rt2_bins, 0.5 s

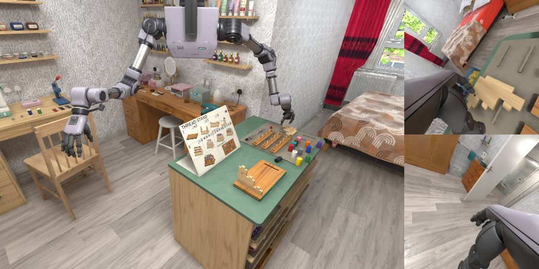R 592 -425 1009, 0 0 -100, 100 0 0, 96, tips 15 -12 123, 26 105 124, 5 106 125, -16 106 122, -40 102 103. L -114 688 823, -12 -17 -98, 51 -86 8, 42, tips 15 -8 125, 24 -85 126, 5 -44 74, -11 -40 66, -27 -38 59. Base. Camera 1326 117 1510, -87 -4 -49, -5 100 2

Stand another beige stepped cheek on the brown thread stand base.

0 128 128 128 128 128 128 0 128 128 128 128 128 128 128 128 128 128 128 128 128 128 128 95 142 126 156 114 191 144 128 128 128 128 128 128 128 128 128 128 128 128 128 128 128 128 128 128
